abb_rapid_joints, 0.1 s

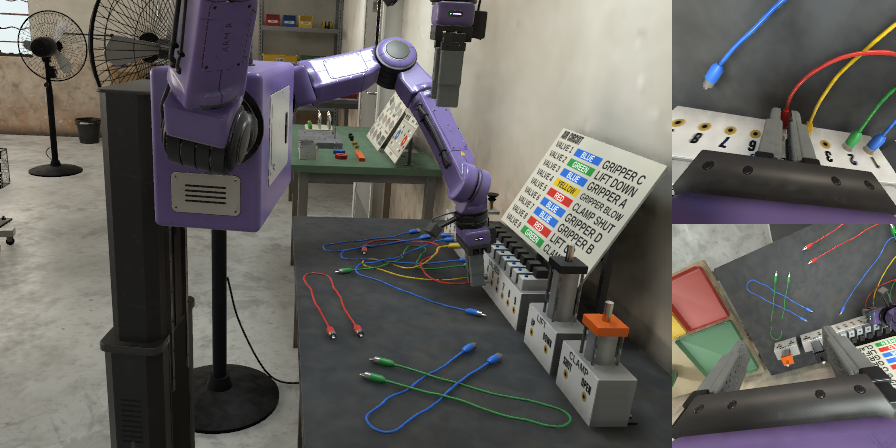R joints 170 32 42 105 5 -109 78, 391 -163 459, 0 0 -100, 0 100 0, 94. L joints 112 29 36 99 -74 -50 87, 531 192 44, 19 3 -98, -16 99 0, 11. Torso joints 830. Base. Camera 305 -1079 541, -6 95 -30, 100 8 5
T_ROB_R: MoveAbsJ [169.8,31.9,42.2,105.0,4.6,-108.9,78.2], vmax, fine, tool0;
T_ROB_R: g_MoveTo 94.0;
T_ROB_L: MoveAbsJ [112.1,28.6,36.1,99.2,-73.7,-49.7,86.6], vmax, fine, tool0;
T_ROB_L: g_MoveTo 11.5;
Set_torso [830.0];
Set_base [0.0,0.0,0.0];

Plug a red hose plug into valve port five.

T_ROB_L: MoveAbsJ [111.7,28.4,36.4,98.3,-73.0,-49.8,85.8], vmax, fine, tool0;
T_ROB_L: g_MoveTo 5.2;
